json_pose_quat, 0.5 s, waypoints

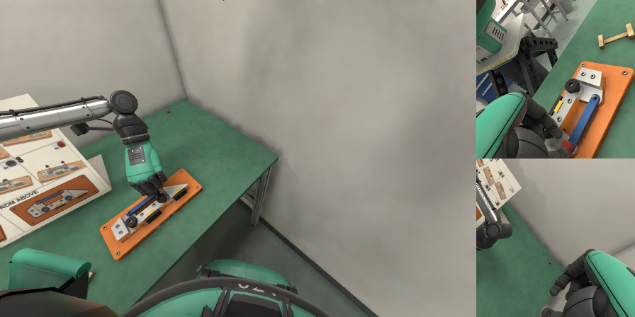R 499 123 426, 0 0 -100, 26 97 0, 8, tips 15 31 125, 15 63 125, 6 43 74, -10 40 66, -21 39 59. L 297 294 60, 0 1 -100, 89 46 0, 4, tips 15 -33 124, 16 -61 125, 6 -44 71, -9 -40 64, -22 -40 56. Base. Camera 128 15 453, 61 12 -78, 17 -99 -2
{"right": {"position": [0.499, 0.123, 0.426], "rotation": [0.001, -0.130, -0.992, 0.001], "gripper": 0.008, "thumb": [0.015, 0.031, 0.125], "index": [0.015, 0.063, 0.125], "middle": [0.006, 0.043, 0.074], "ring": [-0.010, 0.040, 0.066], "little": [-0.021, 0.039, 0.059]}, "left": {"position": [0.297, 0.294, 0.060], "rotation": [0.001, -0.521, -0.854, -0.002], "gripper": 0.004, "thumb": [0.015, -0.033, 0.124], "index": [0.016, -0.061, 0.125], "middle": [0.006, -0.044, 0.071], "ring": [-0.009, -0.040, 0.064], "little": [-0.022, -0.040, 0.056]}, "base": [0.000, 0.000, 0.000]}

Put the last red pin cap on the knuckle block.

{"right": {"position": [0.498, 0.123, 0.427], "rotation": [0.000, -0.130, -0.992, 0.000], "gripper": 0.007, "ring": [-0.010, 0.041, 0.065]}, "left": {"position": [0.296, 0.294, 0.071], "rotation": [0.002, -0.521, -0.854, -0.002], "gripper": 0.008, "thumb": [0.015, -0.030, 0.124], "index": [0.016, -0.062, 0.126], "middle": [0.006, -0.044, 0.075], "ring": [-0.010, -0.040, 0.066], "little": [-0.021, -0.039, 0.059]}}
